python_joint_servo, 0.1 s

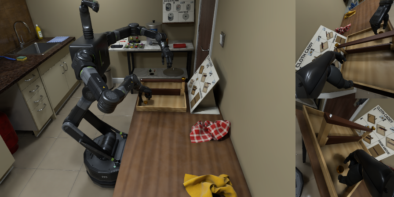R joints 60 47 -88 127 32 -61 52, 362 -78 47, 0 0 -100, 80 60 0, 27, tips 15 17 124, 15 75 125, 6 43 74, -10 40 66, -22 39 60. L joints 96 57 -98 97 106 -51 -23, 499 215 189, 0 0 -100, -54 84 0, 69, tips 15 -5 125, 24 -89 125, 6 -89 125, -10 -41 66, -22 -39 60. Torso joints 331. Base. Camera 540 -1289 833, -11 84 -54, 99 11 -4
right.servo_j([1.049, 0.816, -1.534, 2.220, 0.559, -1.067, 0.912])
right.gripper.move(0.027)
right.move_thumb(0.015, 0.017, 0.124)
right.move_index(0.015, 0.075, 0.125)
right.move_middle(0.006, 0.043, 0.074)
right.move_ring(-0.010, 0.040, 0.066)
right.move_little(-0.022, 0.039, 0.060)
left.servo_j([1.672, 0.997, -1.706, 1.693, 1.845, -0.893, -0.396])
left.gripper.move(0.069)
left.move_thumb(0.015, -0.005, 0.125)
left.move_index(0.024, -0.089, 0.125)
left.move_middle(0.006, -0.089, 0.125)
left.move_ring(-0.010, -0.041, 0.066)
left.move_little(-0.022, -0.039, 0.060)
torso.move(0.331)
base.move(0.000, 0.000, 0.000)

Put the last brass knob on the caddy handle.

right.servo_j([1.035, 0.807, -1.541, 2.201, 0.549, -1.061, 0.911])
right.gripper.move(0.022)
right.move_thumb(0.016, 0.019, 0.124)
right.move_index(0.015, 0.074, 0.125)
right.move_middle(0.006, 0.043, 0.073)
right.move_ring(-0.010, 0.040, 0.065)
right.move_little(-0.022, 0.040, 0.060)
left.move_ring(-0.010, -0.041, 0.065)
left.move_little(-0.021, -0.040, 0.059)
